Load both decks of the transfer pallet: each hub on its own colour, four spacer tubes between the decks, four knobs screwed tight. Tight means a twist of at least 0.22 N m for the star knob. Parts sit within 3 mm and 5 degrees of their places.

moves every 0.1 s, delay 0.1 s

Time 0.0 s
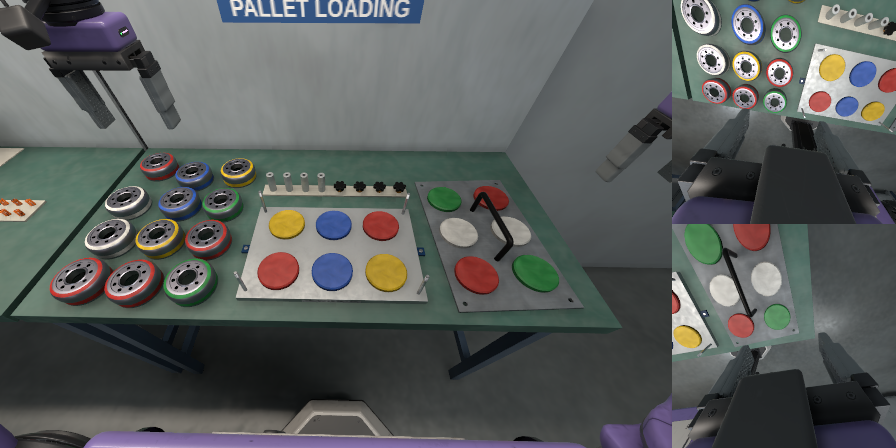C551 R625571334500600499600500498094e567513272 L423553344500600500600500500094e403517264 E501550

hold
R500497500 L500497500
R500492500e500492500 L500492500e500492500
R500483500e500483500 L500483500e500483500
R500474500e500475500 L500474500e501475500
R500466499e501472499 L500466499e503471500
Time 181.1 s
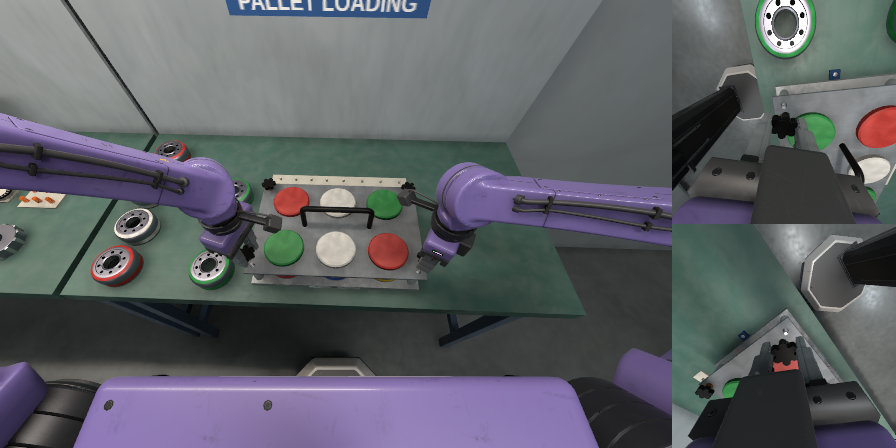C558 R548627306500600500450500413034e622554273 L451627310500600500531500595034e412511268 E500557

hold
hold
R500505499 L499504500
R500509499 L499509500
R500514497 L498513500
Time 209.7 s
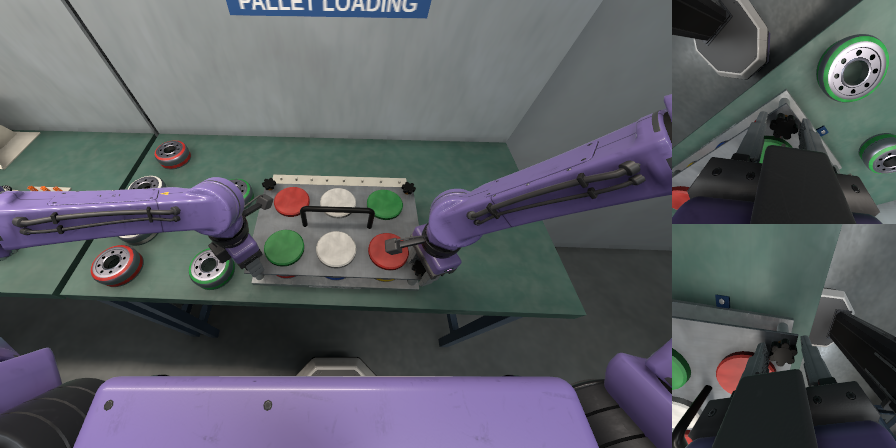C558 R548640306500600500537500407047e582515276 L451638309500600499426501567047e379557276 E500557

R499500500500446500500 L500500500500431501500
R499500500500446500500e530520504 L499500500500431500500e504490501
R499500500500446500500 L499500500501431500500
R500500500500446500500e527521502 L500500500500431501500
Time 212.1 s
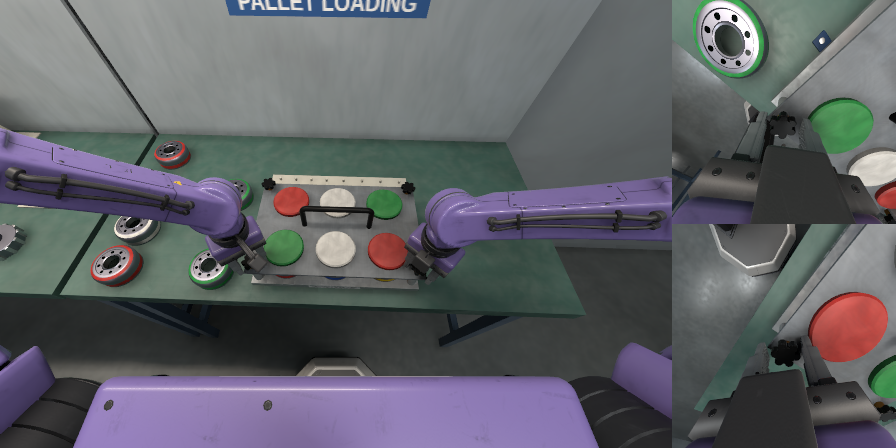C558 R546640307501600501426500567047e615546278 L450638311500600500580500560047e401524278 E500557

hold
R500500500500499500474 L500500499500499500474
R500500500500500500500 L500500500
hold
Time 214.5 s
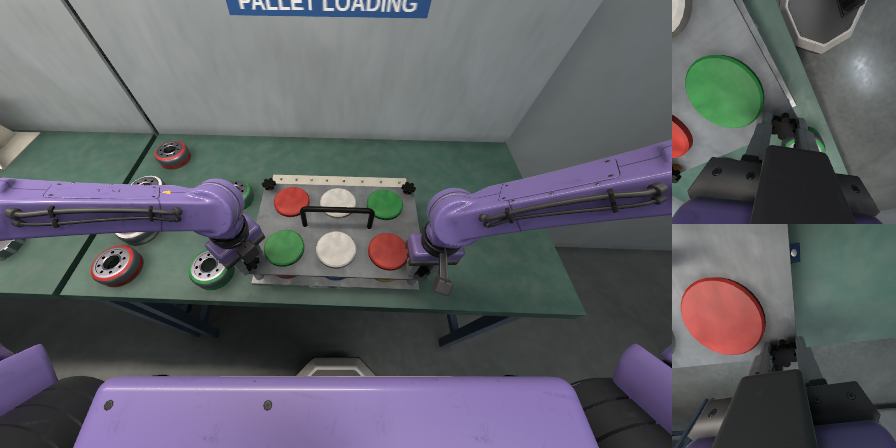C558 R548640308500600499600500494033e601528278 L452639311500600500429500430034e382549277 E500557

R501500499501559500500e473479498 L501500499499572500500
R501500499501560500500 L501500499499572500500
R501500499501560500500e469480497 L501500500499572500500e496514500
R501500499500559499500 L501500500499572500500
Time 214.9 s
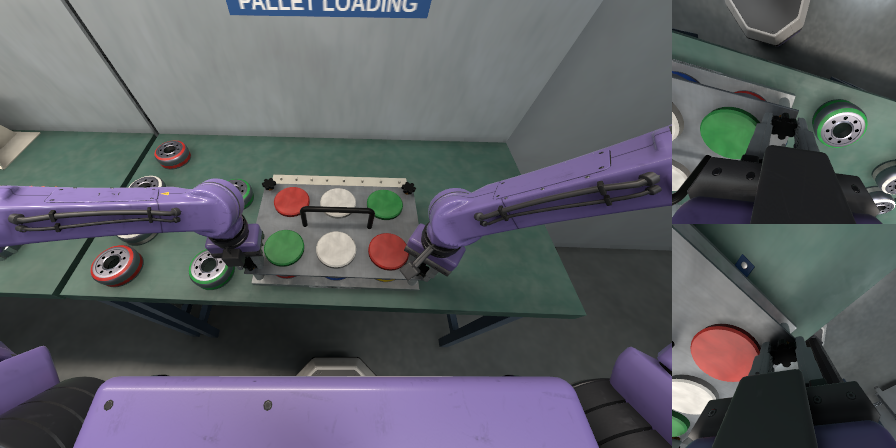C558 R548640307500600499575500434033e593521278 L452639310500600500400500503034e380553276 E500557

R501500499500557499500 L501500500499572500500
R501500499501555499500e467484496 L500500500500571500500
R501500499500549499500 L501500500500571500500
R500500499500542499500e471488496 L501500500500568500500e498511500
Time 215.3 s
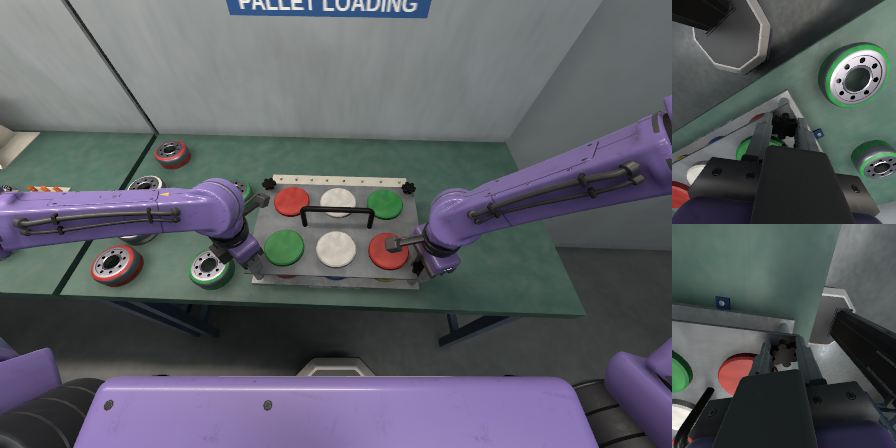C558 R548640307500600499521500402033e583515277 L451638309500600500433500574034e379557276 E500557

R500500499500528499500 L501500500500550500500
hold
hold
hold
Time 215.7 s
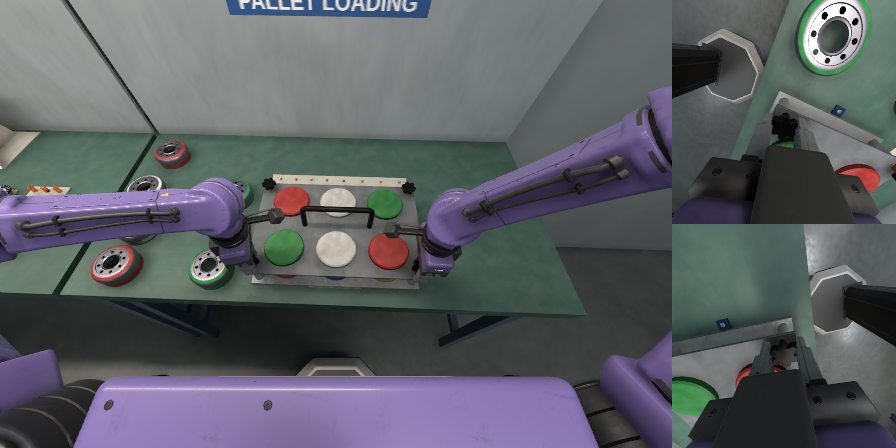C558 R548640306500600499492499400033e577513276 L450638310500600500477500597034e378559276 E500557

hold
L501500500500502500500
hold
L501500500500502500514
hold
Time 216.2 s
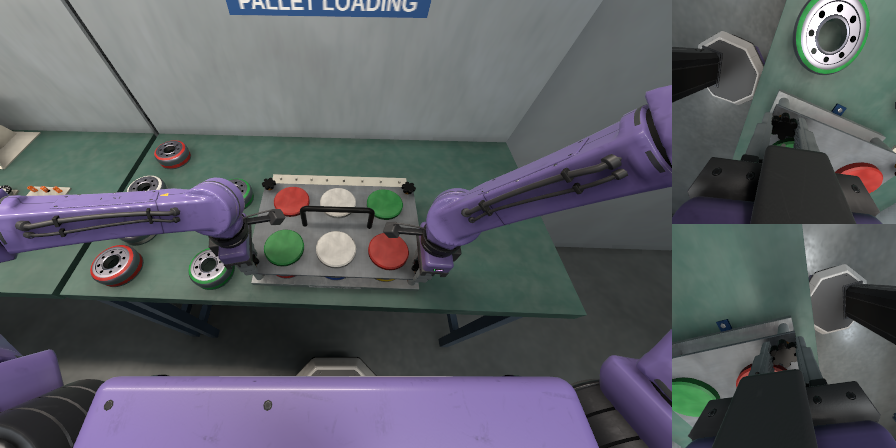C558 R548640306500600500491500400033e576513276 L450638310500600500479500598034e378560276 E500557

L500500500
hold
L500500500500491500500
L500500499500476500500
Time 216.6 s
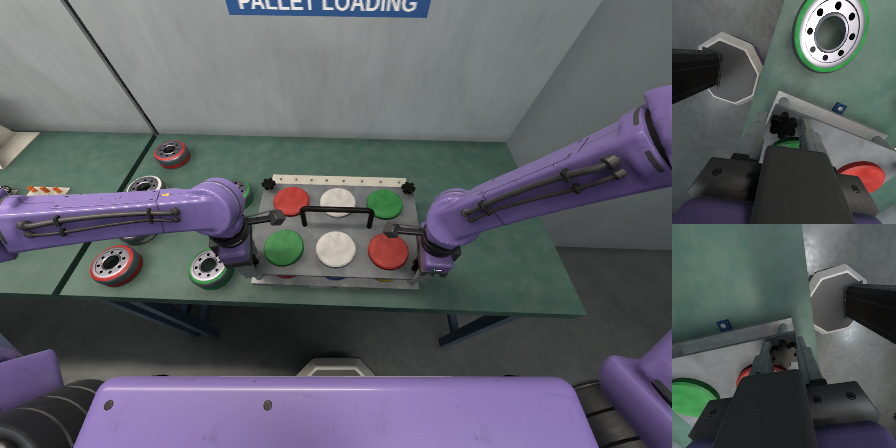C558 R547640306500600500491500400033e576513276 L450638310500600500480500598048e378560276 E500557

L501500499500463500500
L500500499500455501500
L500499499500452500500e503493501
L500499500500450500500
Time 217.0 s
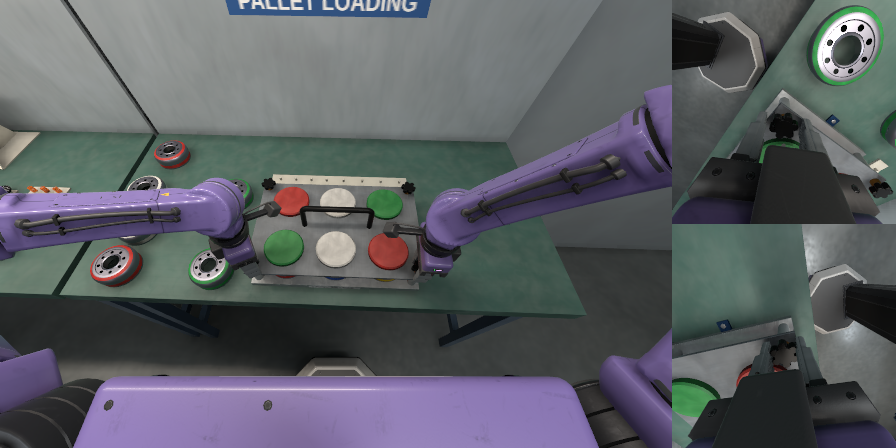C558 R547640306500600500491500400033e576513276 L451639309500600500450500586048e379558276 E500557

L500499500500452500500e501496500
R500500499500501500500 L500500499500456500500
L500500499500466501500
L500500499500479500500
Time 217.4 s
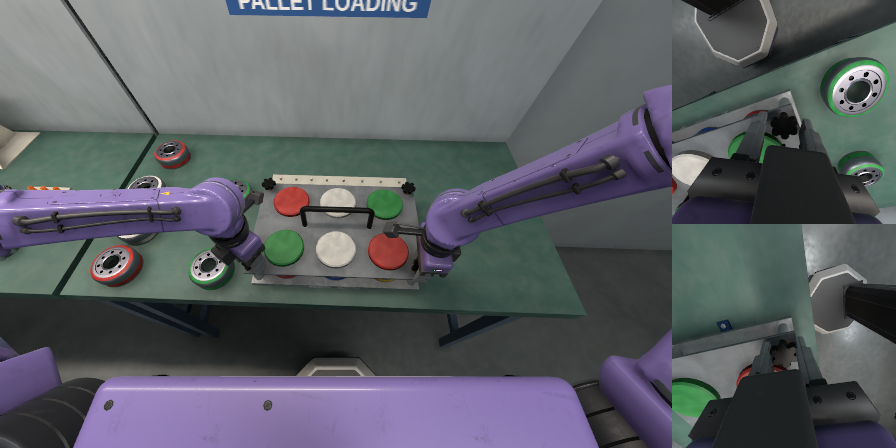C558 R547640306500600500491500400033e575512276 L451638310500600499412500548048e379556276 E500557

hold
hold
L500499500500500500473
hold
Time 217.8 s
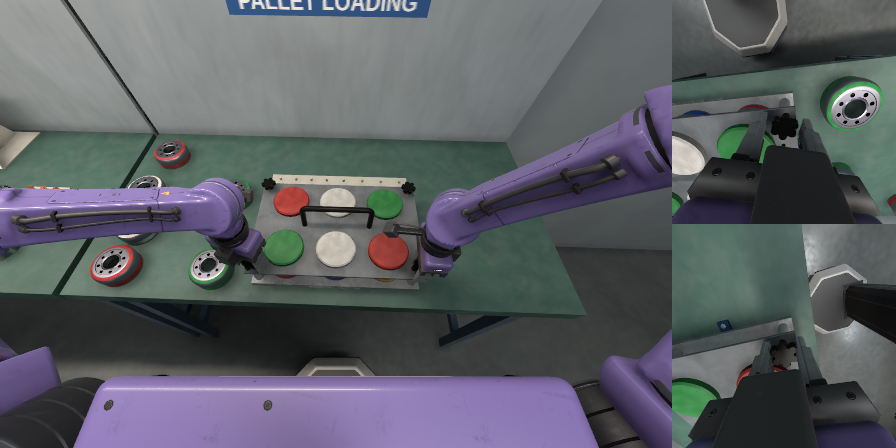C558 R547640306500600500491500400033e575512276 L452638309500600499405500531048e379555276 E500557

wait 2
L501499500500502500500
L501499500500504500500
L501499500500507500500
L501499500500510500500
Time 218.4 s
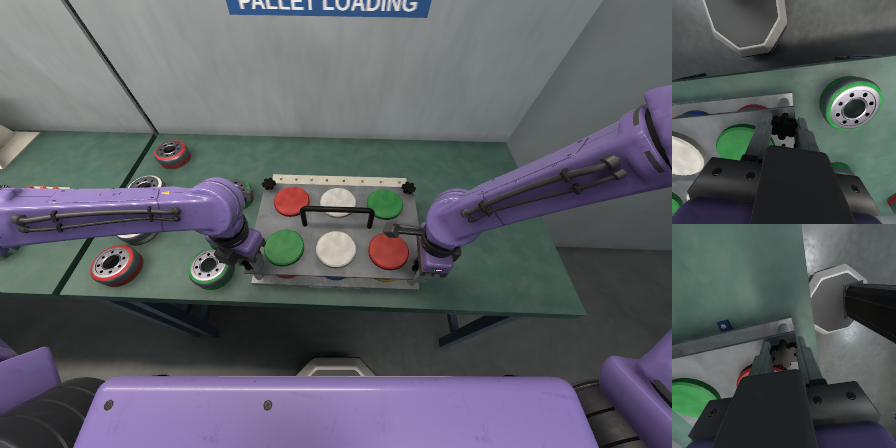C558 R548640306500600500491500400033e575512276 L451638310500600499405500532034e380555276 E500557

L501500499500509500500
L501500499500507500500
hold
hold
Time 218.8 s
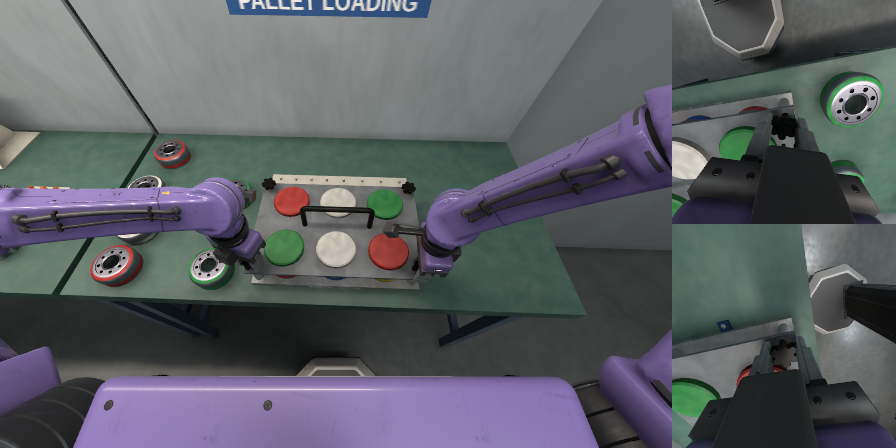C558 R548640306500600500491500400033e575512276 L451638310500600499407500538034e380555276 E500557

hold
R500500499500501500514 L501500499500503500514
hold
hold
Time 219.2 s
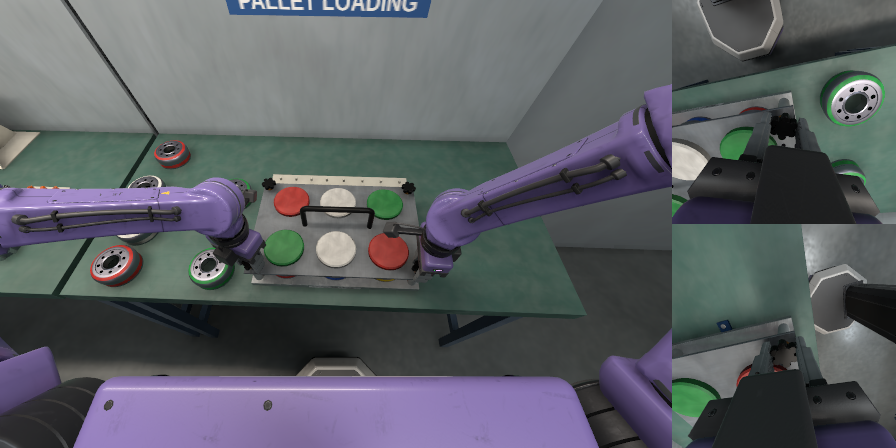C558 R548640306500600500491500400039e575512276 L451638309500600499408500539048e380555276 E500557

L500499500
hold
hold
R501494500 L500495500
R501484500 L499486500
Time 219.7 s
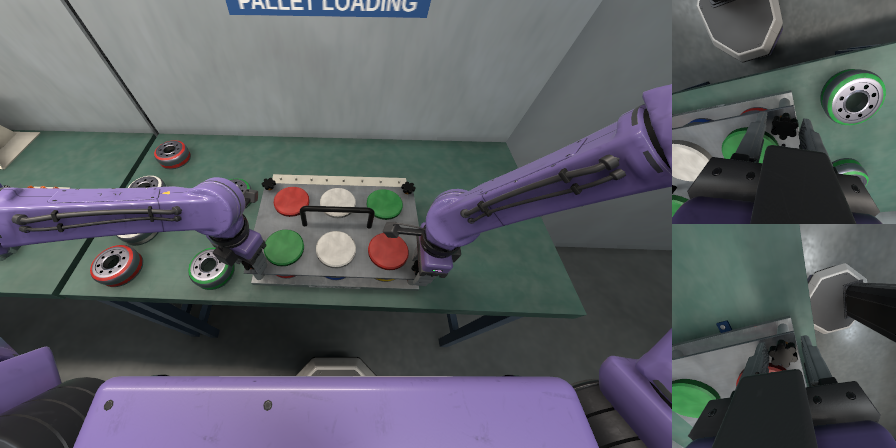C558 R547640306500600500490500401047e575512276 L452638309500600499409500541048e380555277 E500557

R505475500500498501500 L494477500500498500500
R512468500500494500500 L485470500500495500500
R527468501500488500500 L471473502500491500504
R545471502500481500500e555504461 L456481505500486500500e475515460
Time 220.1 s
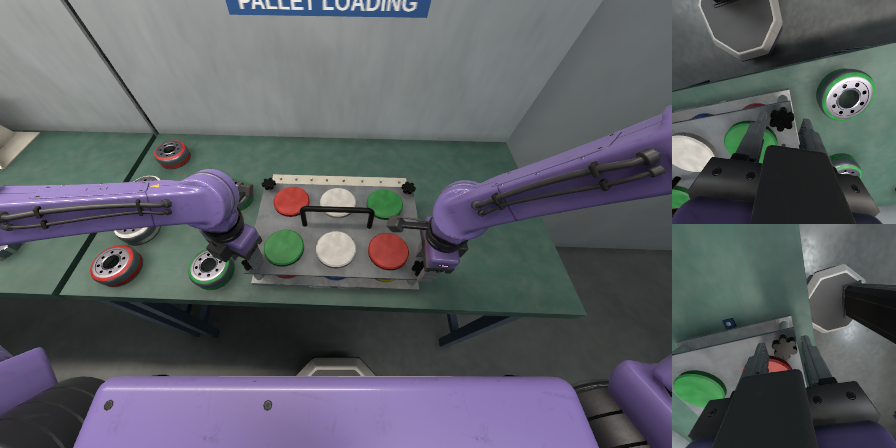C558 R549634306500600500492500400047e580510270 L450632310500600499408500539048e378553273 E500557

R550479503500479500500e556511464 L452492507500485500500e476522460
R544488503499481500500e545513472 L459499506500487500500
R533494502499485499500e529511482 L469504505499490501500
R525497502499488499500e531517486 L474505504499491501500
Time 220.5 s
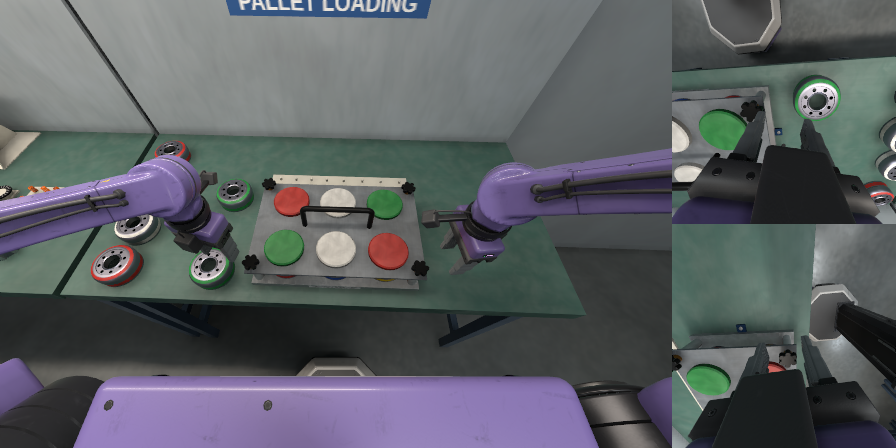C558 R563626307499600500512500401047e597512258 L436628312501600500403501526052e370559261 E500557

R522497502499490499500e552536485 L476506504500492501500
R521497501499490500500e573568483 L477505503500493501500
R523497502500490500500e582599480 L479505503500493501500
R527497503501490499500e574622477 L479508503500493501500
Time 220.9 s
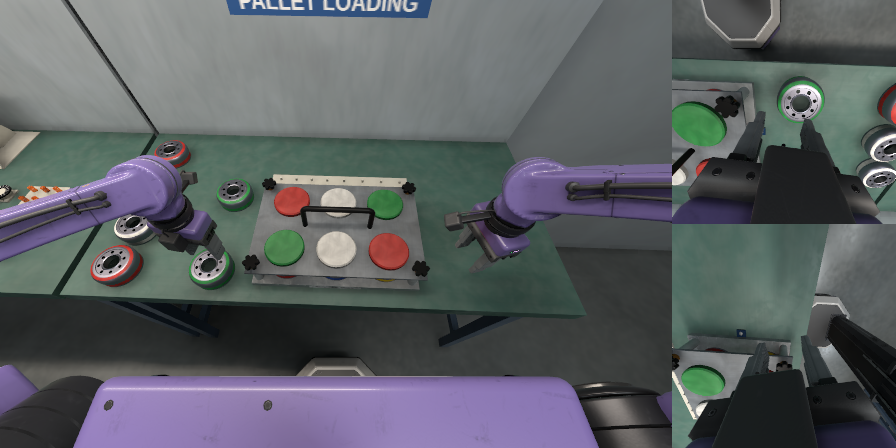C558 R571624308499600499525499403047e613523253 L429630313500600500401500516052e369563255 E500557

R530496505501489499500e552624479 L479511503500493500500
R530495505501489498500e531610480 L477513503500493500500
R530494505501489498500e512590485 L476514504500493500500
R533494503500487498500e503572486 L476517504500492500500
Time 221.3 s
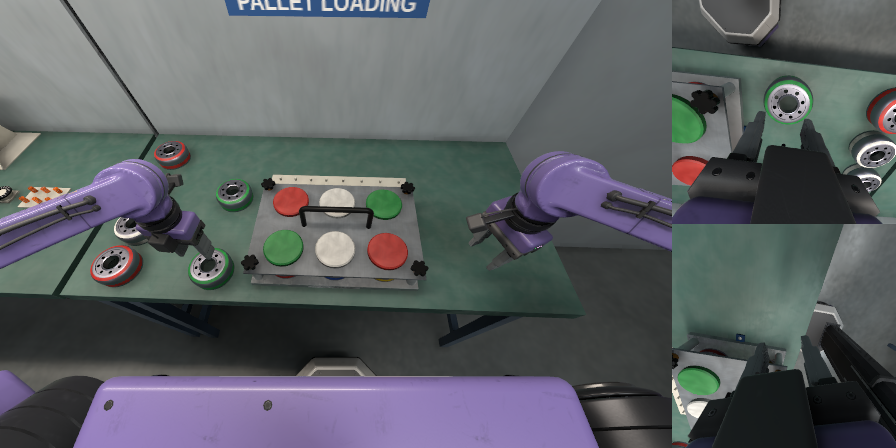C558 R578623309499600499537500407047e632561246 L421633314500600500400500509052e366567251 E500557

R544493503500481499500e498560482 L478525504500493500500
R555492502500476499500e496545478 L481531504500494501500
R564491503500472499500e496528478 L487530503500496501500
R565490503499472499500e498511482 L492524502
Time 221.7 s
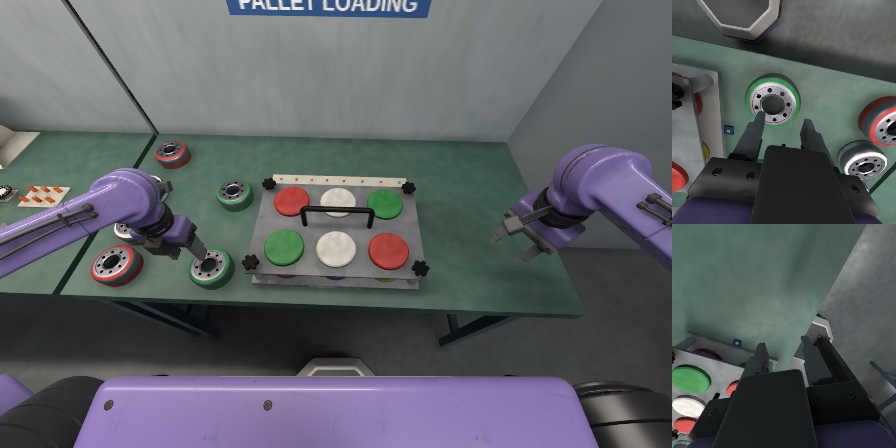C558 R591620311499600500554501416047e633583240 L414640315500600499400500501052e366570248 E500557

R560490503499474499500e500501485
R551491501499478499500e501495488
R539492501500483499500 L500502500
R528494500500488499500
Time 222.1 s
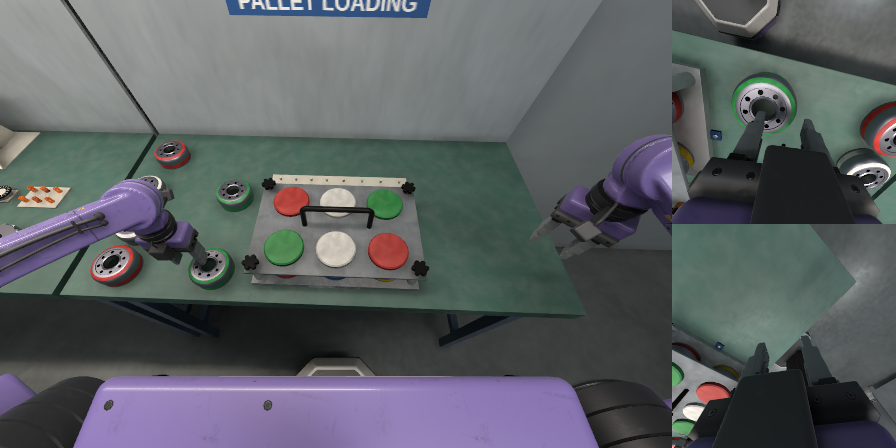C558 R611617312499600500576501435047e632586234 L412646316500600499400500499052e366570249 E500557

hold
R507498500
hold
R501500500
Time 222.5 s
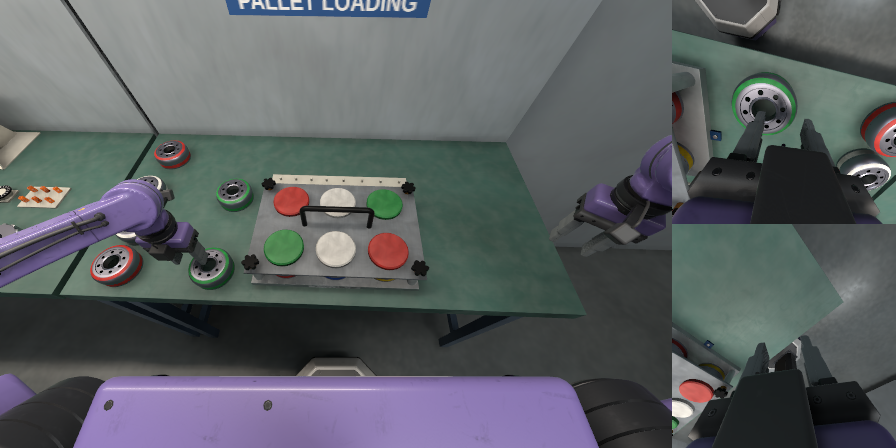C558 R617616312500600500582500443047e632586233 L412646316500600499400500499052e366570249 E500557

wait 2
L499504499
L499510497
L498516496
L499519496
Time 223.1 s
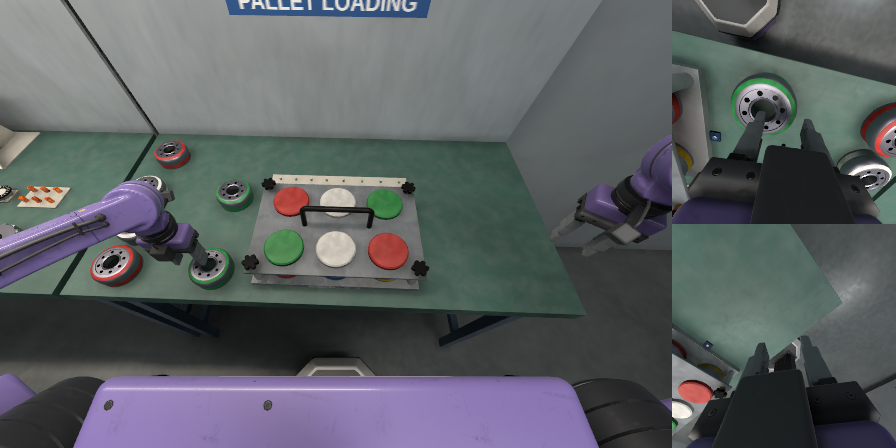C558 R618616312500600500582500443047e632586233 L412647316500600499400500499052e366570249 E500557

L499520497
L499521499
L499518500
L500514500
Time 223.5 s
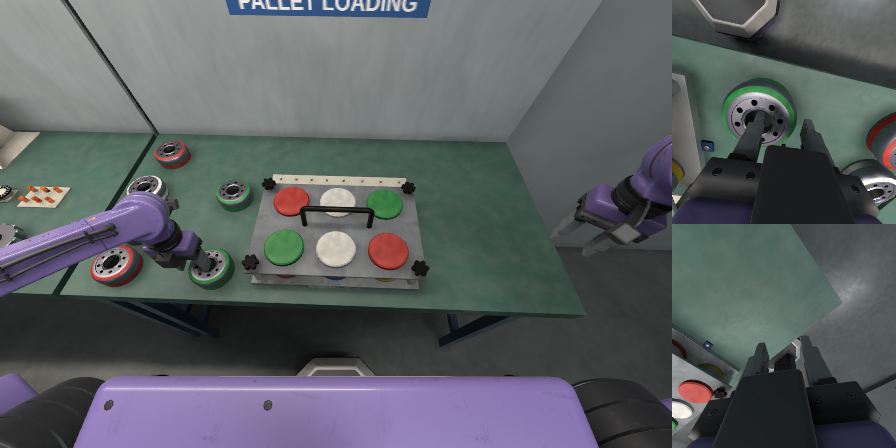C558 R618616312500600500582500443047e632586233 L412653315500600499400500499052e366570250 E500557

L500508499
hold
hold
L500500500500500500476
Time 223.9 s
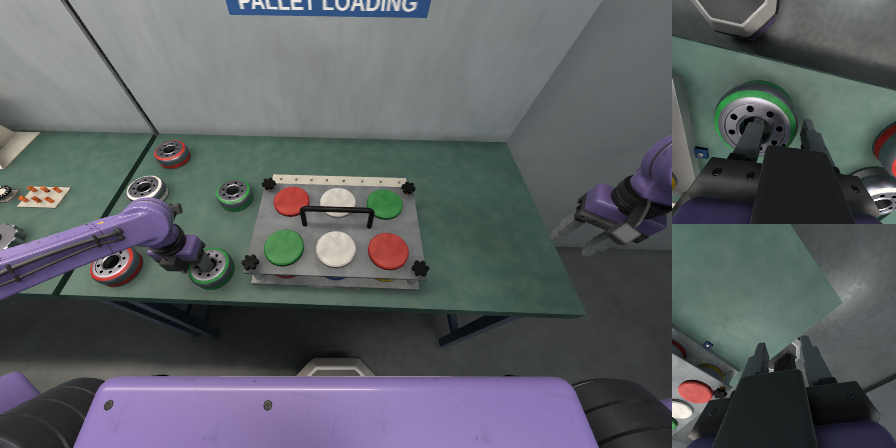C558 R618616312500600500582500443047e632586233 L412657315500600499400500499052e367570251 E500557

L500500500
hold
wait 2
L500494500
L501484501
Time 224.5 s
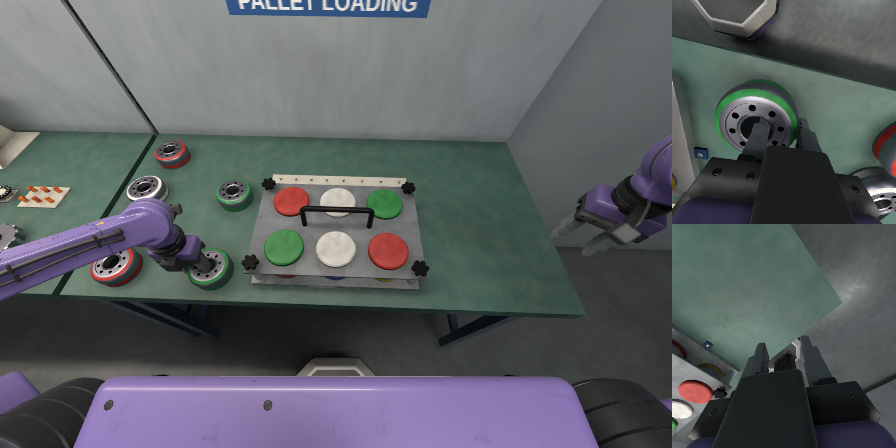C558 R618616312500600500582500443047e632586233 L412657315499600499400499499039e367570251 E500557

L502472501
L503463501
L502463500
L500469500
